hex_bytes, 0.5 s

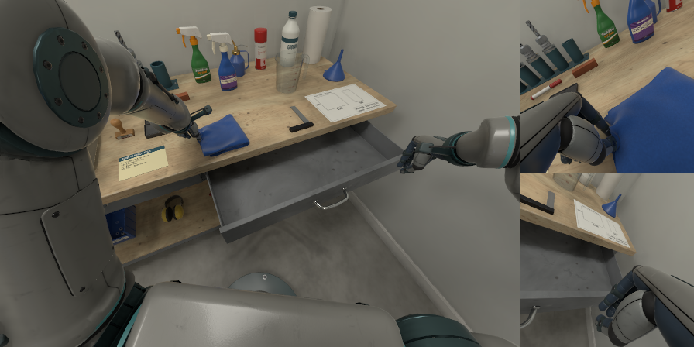R 396 379 297, 1 100 0, 28 0 96, 5, tips 15 38 122, 21 58 122, 4 58 123, -12 58 120, -27 60 108. L -224 440 477, 17 98 11, 51 0 -86, 0, tips 18 -45 122, 17 -61 122, 6 -38 87, -8 -31 75, -17 -31 67. Camera 609, 0 81 59, 100 0 0

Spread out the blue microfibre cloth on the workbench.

7FF800800800800800F1E8008008008008008008008008008008008008008008008547E0762800800800FFF8007F17F280B80F7F57F68017E18048157BD80080B7A2
